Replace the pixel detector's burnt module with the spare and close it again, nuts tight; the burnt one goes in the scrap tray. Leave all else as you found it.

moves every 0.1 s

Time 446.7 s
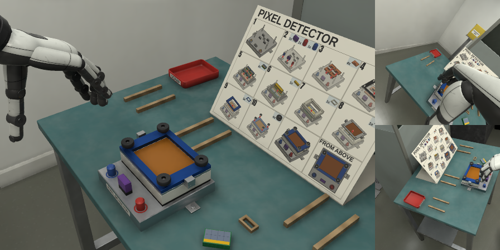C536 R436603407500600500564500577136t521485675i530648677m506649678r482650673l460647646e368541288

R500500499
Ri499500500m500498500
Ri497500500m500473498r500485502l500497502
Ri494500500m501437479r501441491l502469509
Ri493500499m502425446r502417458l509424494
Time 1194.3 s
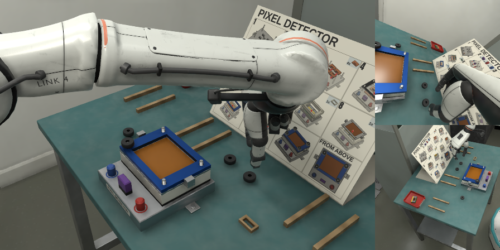C536 R532630410501600500499500600024t521534676i522598678m509562605r486557593l470556584e440550345

R499512499500481501500
R498511500500482501500
R499510500500482501500
R499509499500482501500
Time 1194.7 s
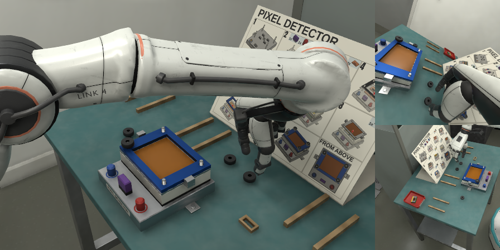C536 R532635409501600500467500595024t521534676i522598678m509562605r486557593l470556584e449556348

R499509499500481500500
R499509500500482500500
R499508500499490501500
R500507499
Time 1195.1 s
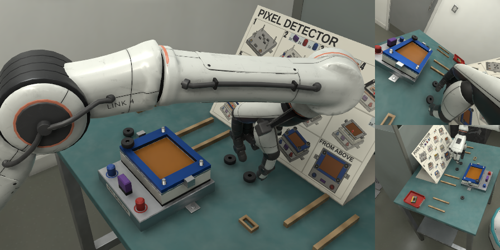C536 R532639409501600500449500586024t521534676i522598678m509562605r486557593l470556584e456562351

R500506499
R499505499500500500500
R499502500
hold
hold
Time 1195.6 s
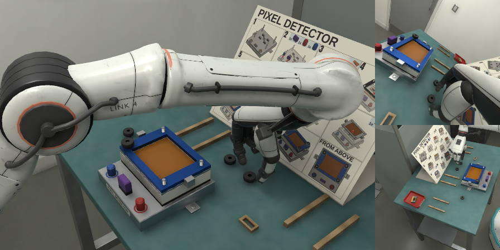C536 R532641409500600500449500586024t521534676i522598678m509562605r486557593l470556584e457563351

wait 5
R498500499
R497501498
R497503498
R497503497500501500500
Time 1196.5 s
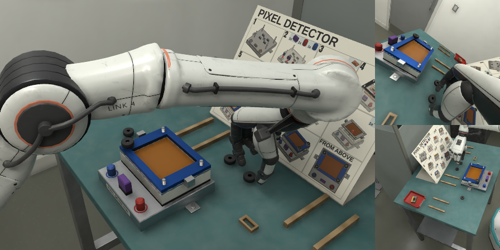C536 R531642409500600500449500586024t521534676i522598678m509562605r486557593l470556584e456562351

R497503498
R498502499
R499502500
R499502500
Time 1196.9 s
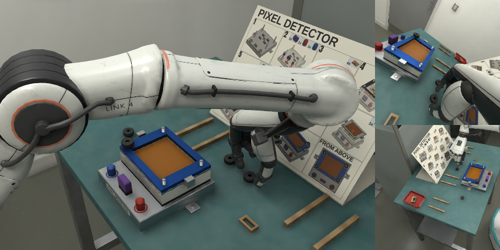C536 R531644409500600500449500586024t521534676i522598678m509562605r486557593l470556584e456562350

hold
R499501499
hold
R500501499
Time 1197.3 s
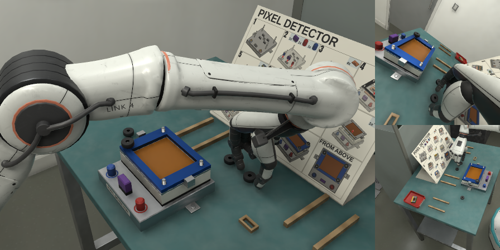C536 R531644408500600500449500586024t521534676i522598678m509562605r486557593l470556584e456562350

hold
R499500500
hold
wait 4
R499500499
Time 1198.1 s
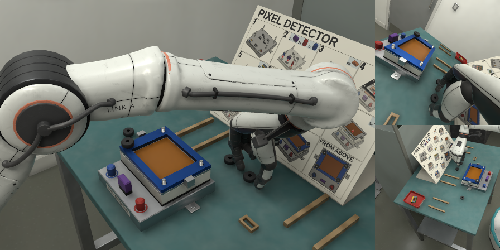C536 R531645409500600500449500586024t521534676i522598678m509562605r486557593l470556584e456562351

R499501499
hold
R498500500
hold
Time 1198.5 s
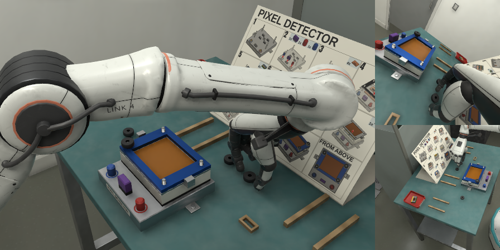C536 R531645408500600500449500586024t521534676i522598678m509562605r486557593l470556584e456562350

R499499500
hold
Rt500504500i500495500
hold
Rt500504500i500495500
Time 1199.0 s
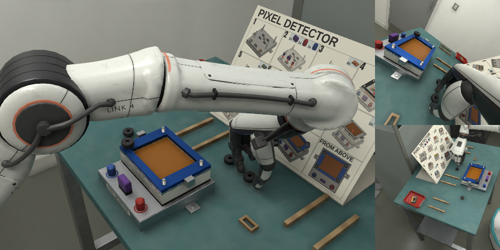C536 R531645409500600500449500586019t521537676i522595678m509562605r486557593l470556584e456562351

Rt500504500i500495500
Ri500495500
Rt500503500i500494500
Rt500504500i500494500
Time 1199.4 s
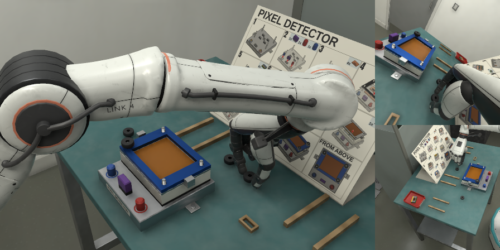C536 R531645409500600500449500586012t521542676i522588678m509562605r486557593l470556584e456562351

Rt500504500i501494500
Rt500501500i500497499
Rt500504499i501494498m500500498r500500499l500500499
Rt501508498i501491497m500499495r500500496l500500496
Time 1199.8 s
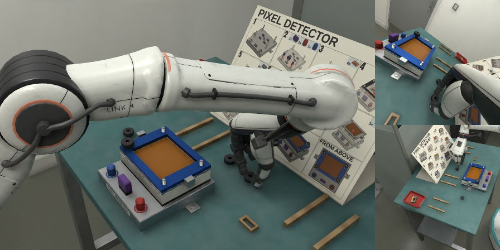C536 R531645409500600500449500586011t521542677i522585678m509562605r486557593l470556584e456562351

Rt501510497i501491497r500500496l501500496
Rt501511497i502490497m500500495r500500496l501501496
Rm500500495r500500496l501501496
Rm500500496r500501496
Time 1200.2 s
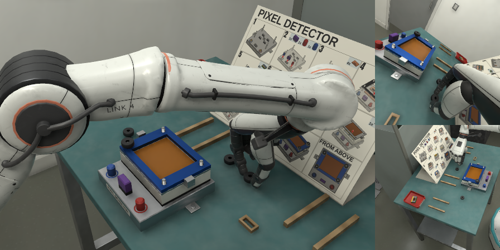C536 R531645408500600500449500586009t522543676i523585678m509562598r486557587l470557579e456562351

Rm500500496r500501496l500501497
Ri501490497m500500496r500501496l500501497
R499496499m500500496r499501496l500501497
R499489499m500500496r499501497l500501497
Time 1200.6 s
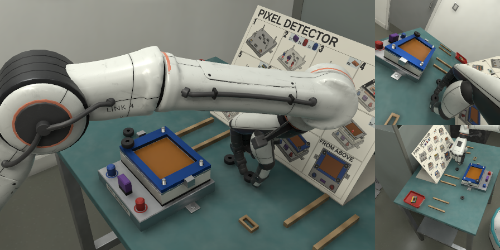C536 R531644408500600500449500586009t522543676i523585678m510562592r486559582l470558574e456562350

R499482500
R498479500m500501497r500502498l500501498
R499476499
R499472499
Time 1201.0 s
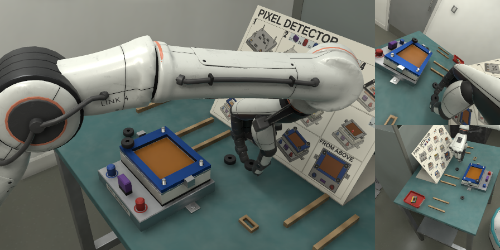C536 R531635408500600500449500586010t522543676i523585678m510563589r486560580l469559572e455561350

R498469499
R496468500
R489470498
R478478496
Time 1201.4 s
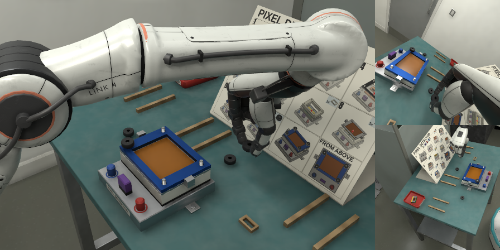C536 R529623408501600500449500586010t522543676i522585678m510563589r486560580l469559572e452558349

R470486493
R468494491
R468498491
R469500491
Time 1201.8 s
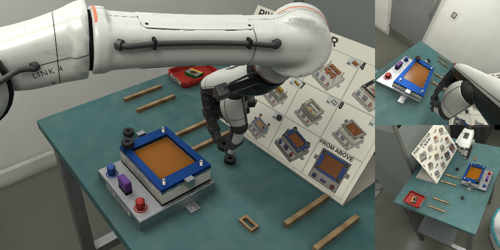C536 R514620404501600500449500586010t522543676i522585678m510563589r486560580l469559572e439550345

R472500491
R475502492
R482506494
R490510496
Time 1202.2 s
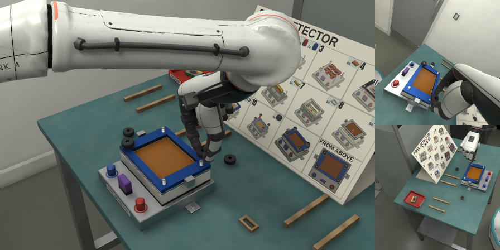C536 R505622401501600500449500586010t522543676i522585678m510563589r486560580l469559572e429545342

R497509498
hold
R500500500
hold
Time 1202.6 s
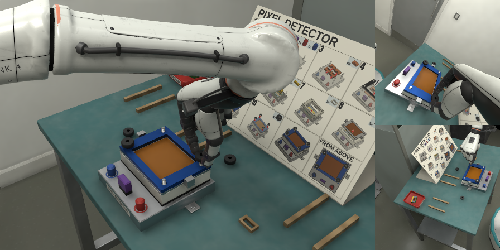C536 R505624401500600500449500586010t522543676i522585678m510563589r486560580l469559572e430545342

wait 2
R499500500
R499501501
R499502502
hold
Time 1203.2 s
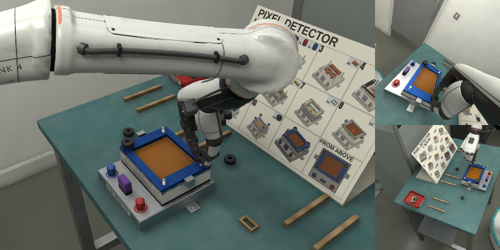C536 R504625402500600500449500586010t522543676i522585678m510563589r486560580l469559572e430545342

R500501501500500499500
R500500500
hold
hold
hold
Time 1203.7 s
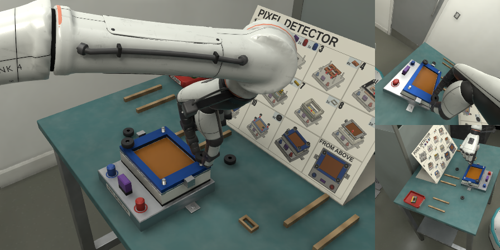C536 R505625402501600500449501586010t522543676i522585678m510563589r486560580l469559572e430545342

R498500499
R498501500t502511498i501491498m499501500r499501499
hold
R500501500
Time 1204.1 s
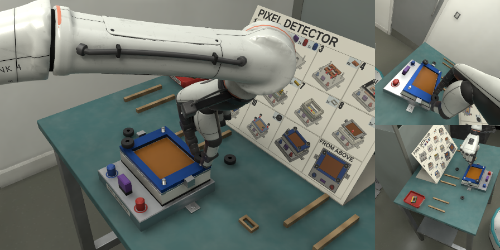C536 R504625402501600500449501586010t522543677i522586679m509564589r485561579l469559572e429545342

hold
R499500499
R499500499
hold
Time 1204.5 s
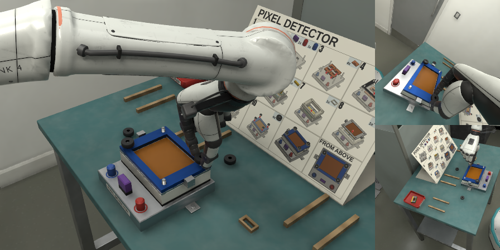C536 R504626402501600500449501586010t523544677i522586679m509564589r485561579l469559572e430545342

R499501500
hold
R500500500
R500501500
hold
R499499500
hold
hold
Rt499510497i501489497
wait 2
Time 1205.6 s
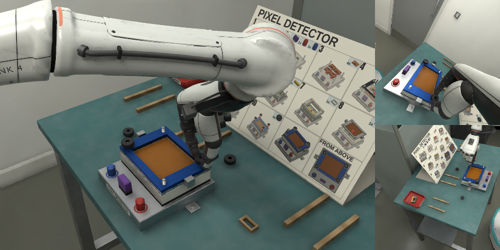C536 R504626402501600500449501586010t522543677i522585679m509564589r485561579l469559572e430545342

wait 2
R500500499
R500500500500505500500
R499500500500511500500
R499500500500518500500
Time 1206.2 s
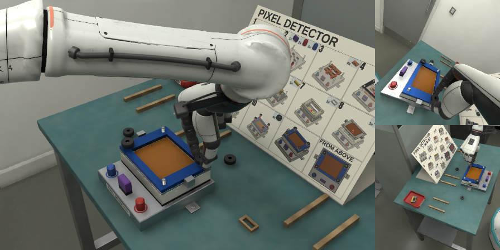C536 R504626402500600499460501591010t521543676i522585679m509564589r485561579l469559572e428545342

R500500500501523500500
R500500499501525499500
R500500499500526499500
R501500499500527499500
